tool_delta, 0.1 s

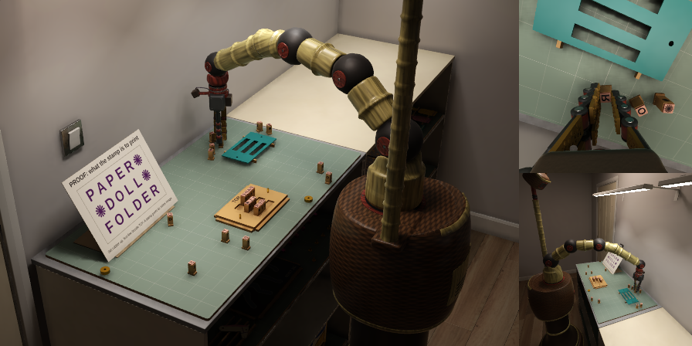R -141 1268 2390, 1 100 0, -10 0 -99, 15. Base. Camera 2228, 0 51 86, 100 0 0

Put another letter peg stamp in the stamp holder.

R500500495500500500494 B500500500
